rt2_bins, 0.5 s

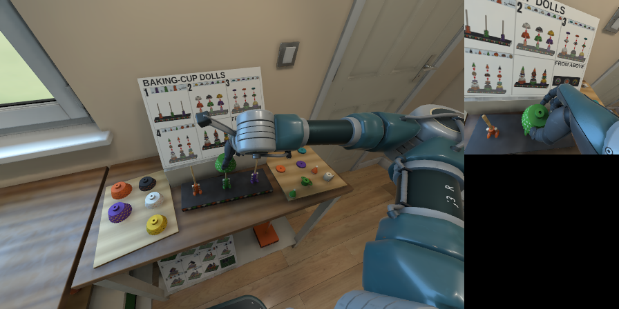R 477 -93 935, 14 31 -94, 91 -41 0, 33, tips 15 14 125, 15 78 125, 6 44 66, -10 41 60, -21 41 54. Base. Head -14 43. Camera 133 -24 1281, 71 -18 -68, -25 -97 0

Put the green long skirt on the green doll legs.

0 128 129 119 128 128 128 208 128 128 128 128 128 128 128 128 128 128 128 128 128 128 128 128 128 128 128 128
